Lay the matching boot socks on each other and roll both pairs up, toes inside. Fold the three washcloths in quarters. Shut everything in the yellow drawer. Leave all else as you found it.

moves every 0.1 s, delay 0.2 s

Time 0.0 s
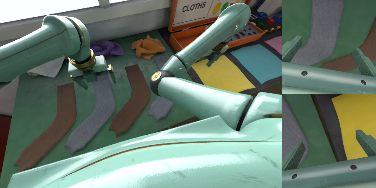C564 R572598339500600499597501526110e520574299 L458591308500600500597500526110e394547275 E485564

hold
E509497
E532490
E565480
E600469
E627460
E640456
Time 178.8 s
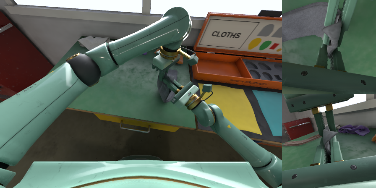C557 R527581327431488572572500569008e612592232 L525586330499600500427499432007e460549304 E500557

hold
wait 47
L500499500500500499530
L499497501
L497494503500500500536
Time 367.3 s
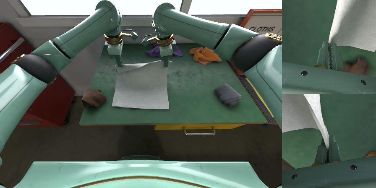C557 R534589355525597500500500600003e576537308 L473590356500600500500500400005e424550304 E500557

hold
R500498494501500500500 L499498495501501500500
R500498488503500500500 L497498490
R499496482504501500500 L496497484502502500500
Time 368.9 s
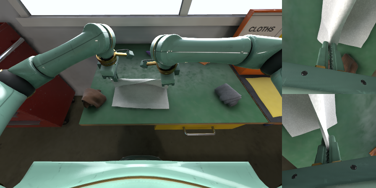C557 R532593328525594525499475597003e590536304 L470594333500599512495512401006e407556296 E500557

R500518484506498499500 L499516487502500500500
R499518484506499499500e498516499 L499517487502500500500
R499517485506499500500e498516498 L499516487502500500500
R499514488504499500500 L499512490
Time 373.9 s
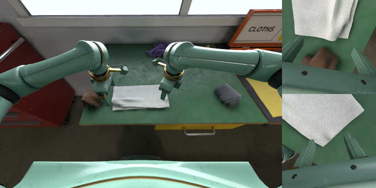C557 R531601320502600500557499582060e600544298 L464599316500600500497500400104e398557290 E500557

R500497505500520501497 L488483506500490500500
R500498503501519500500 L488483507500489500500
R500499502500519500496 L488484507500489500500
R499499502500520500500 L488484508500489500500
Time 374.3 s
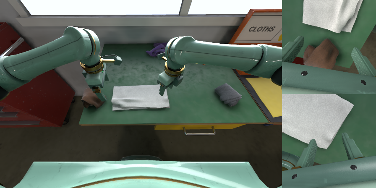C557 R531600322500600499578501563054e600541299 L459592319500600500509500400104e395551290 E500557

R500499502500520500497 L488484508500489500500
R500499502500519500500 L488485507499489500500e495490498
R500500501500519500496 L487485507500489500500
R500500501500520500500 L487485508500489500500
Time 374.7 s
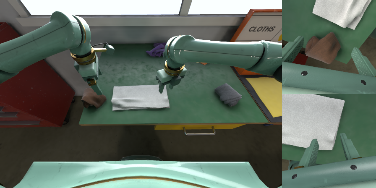C557 R531600323500600499592501538047e599539299 L454585322500600500525500403104e392545289 E500557

R500499502500519500500 L488484508500490500500
R500499502500515500500 L491488506500492501500
R501500501500510500500 L493492503500494501500
R501500500500505500500 L496496501500497500500
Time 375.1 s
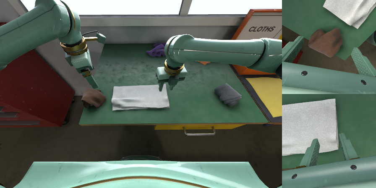C557 R531600324499600499599501511043e599537300 L449579325500600499539499408104e389540288 E500557

R500499499500502500503
hold
R500500499500500500496
hold
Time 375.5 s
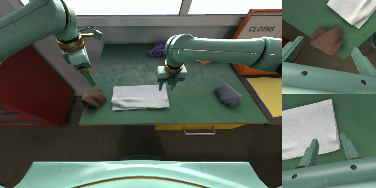C557 R531600325499600499600501504046e599536300 L448578326500600499543499410104e388538288 E500557

hold
hold
R499504500
R498510501
R497516501501500501503
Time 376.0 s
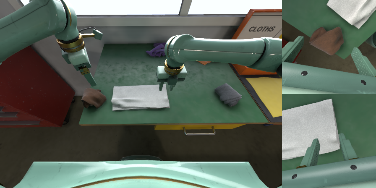C557 R531600325499600499600501504042e599536300 L448578326500600499543499410104e389538288 E500557

R497519500501501501500
R498522500501501500495
R497521501e496517499
R498517501
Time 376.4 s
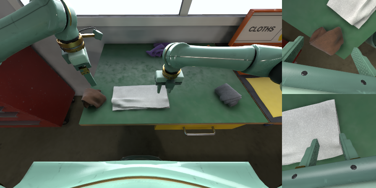C557 R530607325499600500600501503045e598540300 L448578326500600499543499410104e388538288 E500557

R499512501
R500506500
hold
hold
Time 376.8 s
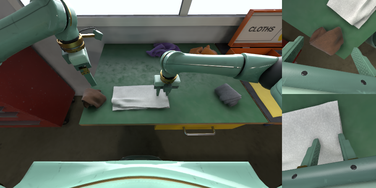C557 R529614326499600500600501503040e596546300 L448578326500600499543499410104e389538288 E500557

R500501500
hold
R500501499500500500490
R500502499500501500490
hold
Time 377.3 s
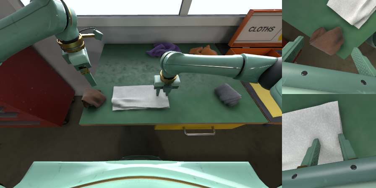C557 R529614326499600500600501503040e596546300 L448578326500600499543499410104e389538288 E500557

hold
R500502500500500500493
hold
hold
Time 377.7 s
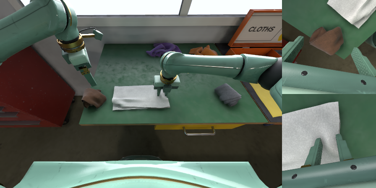C557 R529614326499600500600501502030e596547300 L448578326500600499543499410104e389538288 E500557

hold
R500502499500500500490
R501502499500500500490
hold
hold
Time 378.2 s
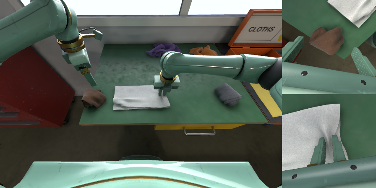C557 R529614326499600500600501502015e596547300 L448578326500600499543499410104e389538288 E500557

R500502499499499500494
hold
R501503499500500500500
hold
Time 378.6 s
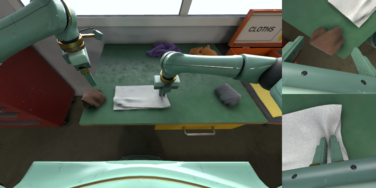C557 R529614326498600500600502503009e596547300 L448578326500600499543499410104e389538288 E500557

R501502499500500499495
R501502500500500499495
hold
hold
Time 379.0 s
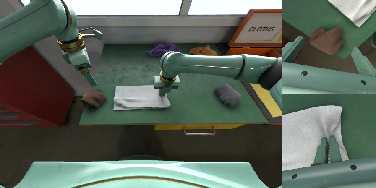C557 R529614326499600500600501503005e597547300 L448578326500600499543499410104e389538288 E500557

hold
R500503499
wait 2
L504505498500502500493
L509511497500505500479
L515517495500507500500
L519521493500509500486
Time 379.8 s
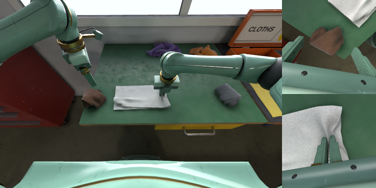C557 R529615326499600500600501503005e596547300 L448579326500600499542499409096e389539288 E500557

L521524492500510500500
L521525492500511500486
L521524493500511500500e514524505
L520524493501510500486
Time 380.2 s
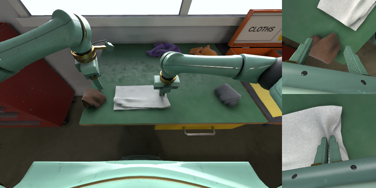C557 R529615326499600500600501503005e596547300 L456587323500600499530499405069e393545291 E500557

L520524493501510500500
L520523493500510500493
L517518494500509500500
L511512496500506500500
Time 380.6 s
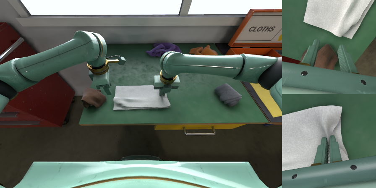C557 R529614326499600500600501503005e596546300 L464597320499600500515500401041e399554292 E500557

L505506498
hold
hold
hold
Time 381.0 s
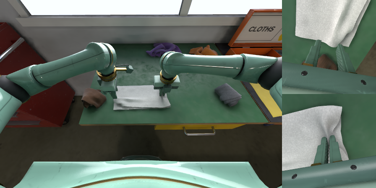C557 R529614326499600500600501503005e596546300 L469603319499600499506499400034e403559293 E500557

L500504501500500500493
L501508503501500500479
L501512504
L501515504500501499494
L501517504500501499500
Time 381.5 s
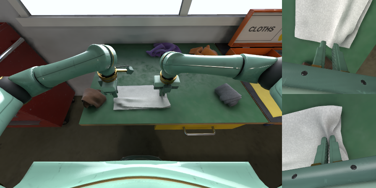C557 R529614326499600500600501503005e596546300 L469605319499600500506500400013e403560293 E500557

L501517505
L501514503e504513495
L501510501
hold
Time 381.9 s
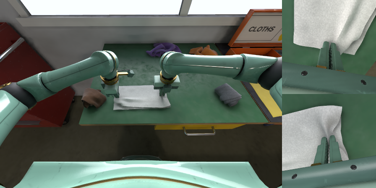C557 R529614326499600500600501503005e596546300 L470612321500600500505500400003e405565291 E500557

hold
hold
hold
L500501502
L500501505
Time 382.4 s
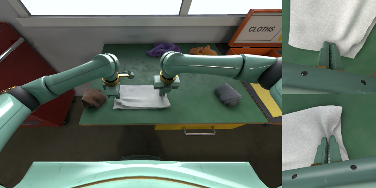C557 R529614326499600500600501503005e596547300 L470614321500600500505500400003e405567290 E500557

L500501509
L499501512
L499501513
L500501512
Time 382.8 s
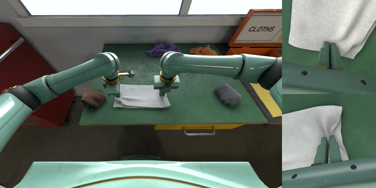C557 R529614326499600501600501503005e596547300 L470614324500600500505500400003e406567291 E500557

L500501509
L499501507
L499501504
hold
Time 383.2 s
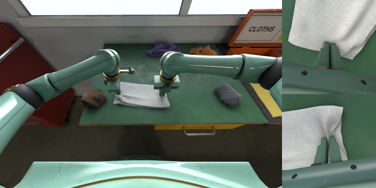C557 R529614326499600500600501503005e596547300 L470614328500600500505500400003e408567292 E500557

hold
L499497499500500500508
L499493497500500501520
L500491495500502501500
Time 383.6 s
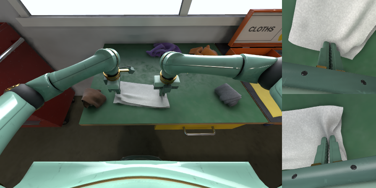C557 R529614326499600500600501503005e596547300 L470614329500600500505500400007e408567292 E500557

L500490494500505500510
L500492492500510500500
L500495490500515500510
L501499490499517500500
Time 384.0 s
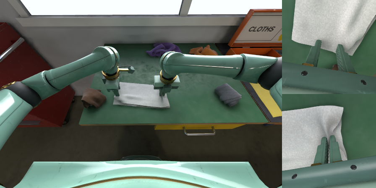C557 R529614326499600500600501503005e596546300 L470611327500600500500500400033e407565292 E500557

L500502492499517500500
L500506494500511501500
L500509496500505501500
L500510498500502500500
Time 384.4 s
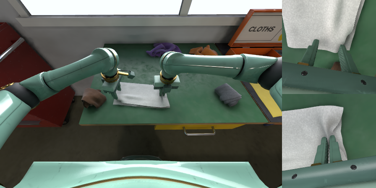C557 R529614326499600500600501503005e596546300 L470611323499600500477500403043e406565292 E500557

L500508500
L500505500
hold
hold
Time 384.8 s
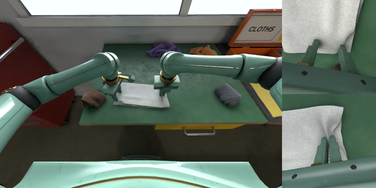C557 R529614326499600500600501503005e596547300 L470614323499600500474500403043e406568290 E500557

L500502500500500500492
L499502499500499500490
L499502499500499500490
L498502500500500500490
L498502500500500500490
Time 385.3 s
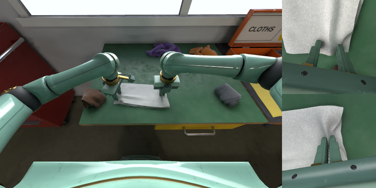C557 R529614326499600500600501503005e596547300 L470614322499600500475500403032e406568290 E500557

R501503500499500500500 L498502499500499500490
L498502499500499500490
L499502500500500500493
L499502500500500501493
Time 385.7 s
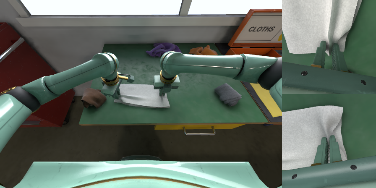C557 R529614326499600500600501503005e596547300 L469614322500600500475500403014e405568290 E500557

hold
hold
L500499500500500500500
L500494500e500499501
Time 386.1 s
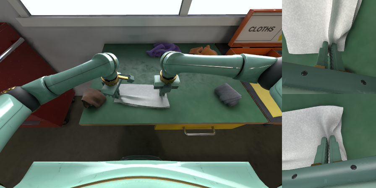C557 R529614326499600500600501503005e596547300 L469614322499600500475500403007e405568290 E500557

L500488500e500495503
L500484499500500500490
L500485499
L500490500
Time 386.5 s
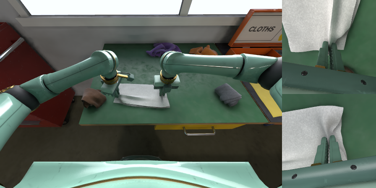C557 R529614326499600500600501503005e596546300 L469611322500600500475500403006e405567290 E500557

L501495500
hold
hold
hold
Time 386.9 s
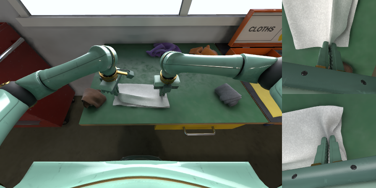C557 R529614326499600500600501503005e596547300 L469607322500600500475500403005e405564292 E500557

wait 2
L499499499500501500527
L499499497500501500540
L499499495500500500540
L500499494500499500540
L500499496500500500540
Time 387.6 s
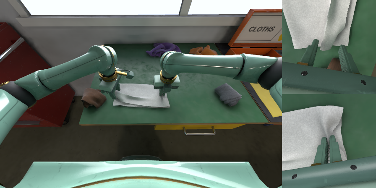C557 R529614326499600500600501503005e596547300 L469607321500600500474500403055e404563292 E500557

L500499497500500500516
hold
hold
hold
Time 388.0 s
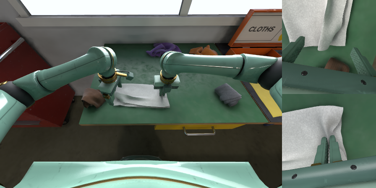C557 R529614326499600500600501503005e596547300 L469607319500600500475500403100e404563291 E500557

hold
L500500500
hold
L500501500
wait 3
L501496501500500500497
L502492502500500500490
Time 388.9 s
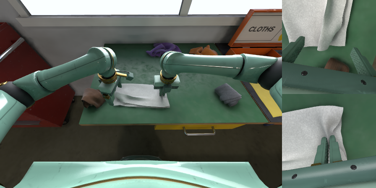C557 R529614326499600500600501503005e596547300 L469607319500600500475500403100e404563291 E500557

L502489503
L503488505500499500481
L504491508500496500500
L504496511500492500481
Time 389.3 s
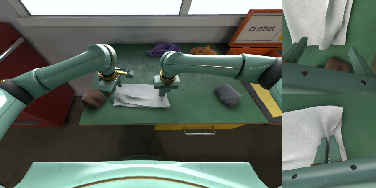C557 R529614326499600500600501503005e596547300 L469604320500600500475500403090e404561293 E500557

L504500513500489500500
L504503513500489501496
L504508510500493501500
L503511506500497500500
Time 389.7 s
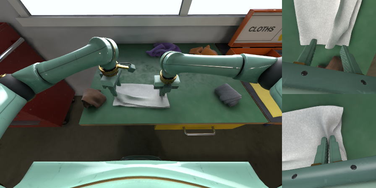C557 R529614326499600500600501503005e596547300 L471602324500600500484500401052e406559295 E500557

L502514502e503514495
L501515499
L500516498
L500516498
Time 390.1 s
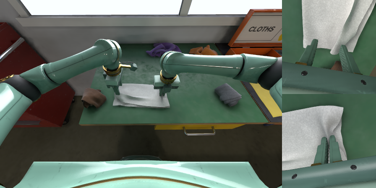C557 R529614326499600500600501503005e596547300 L472606327499600499491499400048e409561295 E500557

L500513499
L500510499
hold
hold
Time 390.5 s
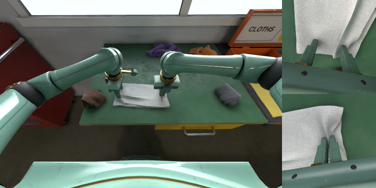C557 R529614326499600500600501503005e596547300 L472613327499600500491499400048e410566293 E500557

hold
hold
L500501499500500500504
L500501498
L500502497500500500508
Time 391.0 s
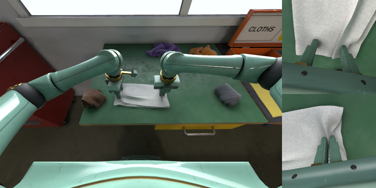C557 R529614326499600500600501503005e596547300 L472614327499600500491499400048e410567293 E500557

L500502496
L500501496500500500508
L499501495
L499501495500500500507
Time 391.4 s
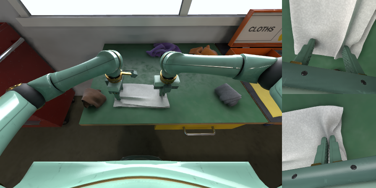C557 R529614326499600500600501503005e596547300 L472614326499600500491500400066e409567292 E500557

L499502495
L500502495500500500508
L500501495
L499502495500500500504
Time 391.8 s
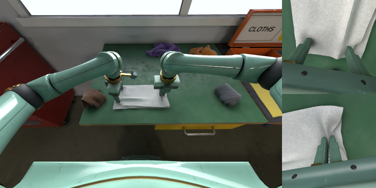C557 R529614326499600500600501503005e596547300 L472614324500600500491500400080e408567292 E500557

hold
L499502498
hold
hold
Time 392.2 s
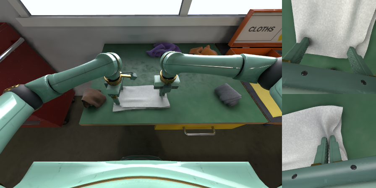C557 R529614326499600500600501503005e596547300 L472614322500600500491500400083e407567291 E500557

L500497500
L499494499500500501490
L498492498500499501490
L498491499500497500490
L498494500500496500490
L498499500500495500466
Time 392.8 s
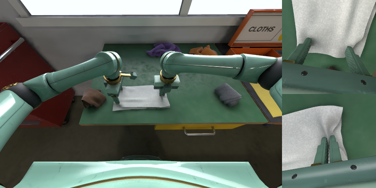C557 R529614326499600500600501503005e596547300 L472612322499600500492500400074e407565292 E500557

L498504499500496500500
L498508499500498500500
L499509500
L500508501
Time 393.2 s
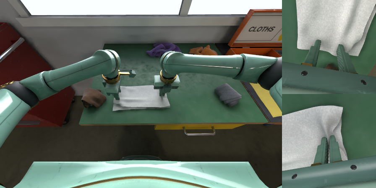C557 R529614326499600500600501503005e596547300 L471611322499600500498500400036e406564292 E500557

hold
hold
L500501500
hold
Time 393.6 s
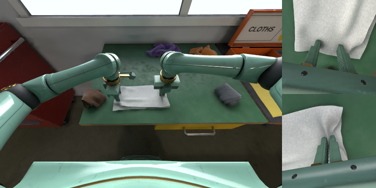C557 R529614326499600500600501503005e596547300 L471614322499600500499500400036e406566291 E500557

hold
hold
L500502500500500500490
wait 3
L500502500500500500490
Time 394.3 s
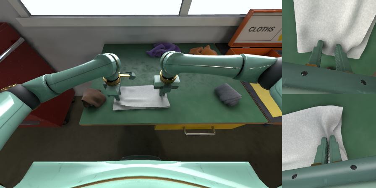C557 R529614326499600500600501503005e596547300 L471614322499600500498500400026e406566291 E500557

L500502500500500500490
L500502500500500500491
hold
hold
